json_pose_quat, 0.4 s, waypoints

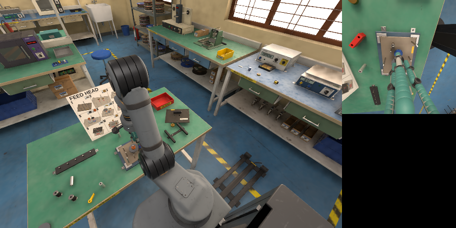R 470 18 90, 0 0 -100, -71 -71 0, 28. Base. Camera 5 122 762, 56 -40 -72, -58 -81 0
{"arm": {"position": [0.470, 0.018, 0.090], "rotation": [0.001, -0.924, 0.382, 0.002], "gripper": 0.028}, "base": [0.000, 0.000, 0.000]}

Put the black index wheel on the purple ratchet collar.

{"arm": {"position": [0.470, 0.016, 0.087], "rotation": [0.000, -0.924, 0.382, 0.001], "gripper": 0.019}, "base": [0.000, 0.001, 0.000]}
